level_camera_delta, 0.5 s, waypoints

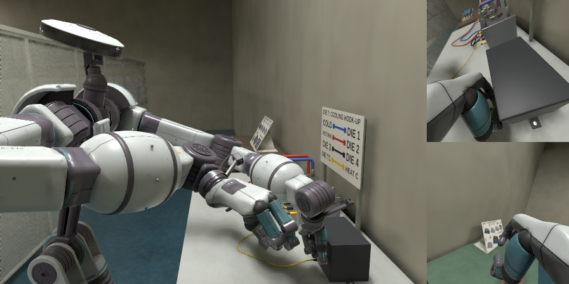R 119 307 540, 51 83 -24, 31 -44 -84, 9, tips 24 38 134, 26 79 136, 9 54 93. L 316 572 928, 17 96 -22, 14 -25 -96, 0, tips 22 -46 132, 28 -70 135, 9 -56 79. Base. Camera 619, -1 19 98, 100 3 0

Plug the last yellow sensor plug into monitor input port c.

R500501500500500500500t500500499i500500500m500499500 L498500499500500501501t507478487i504522485m500500500 B500500500
